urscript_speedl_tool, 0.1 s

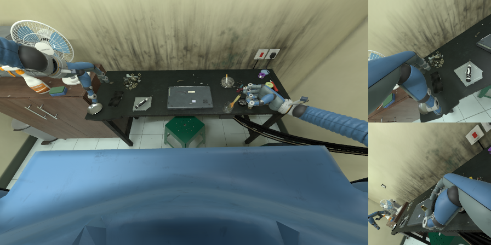R 389 594 554, -99 17 -2, -2 1 100, 23, tips 29 40 176, 31 109 179, 10 70 119, -18 65 106. L -513 531 554, 0 100 0, 2 0 -100, 146, tips 26 11 198, 42 -161 200, 11 -161 200, -18 -64 106. Camera 1487, 0 86 52, 100 0 0

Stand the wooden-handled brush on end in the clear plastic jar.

speedl(in_tool([0.025, -0.009, -0.021, 0.00, -0.08, 0.02]), a=5) # right
rq_move(208) # right
set_thumb([-0.001, -0.041, 0.030]) # right
set_index([-0.020, 0.071, 0.071]) # right
set_middle([0.000, 0.000, 0.000]) # right
set_ring([0.000, 0.000, 0.000]) # right
speedl(in_tool([0.000, 0.000, 0.000, 0.00, 0.00, 0.00]), a=5) # left
rq_move(13) # left
set_thumb([0.000, 0.000, 0.000]) # left
set_index([0.000, 0.000, 0.000]) # left
set_middle([0.000, 0.000, 0.000]) # left
set_ring([0.000, 0.000, 0.000]) # left
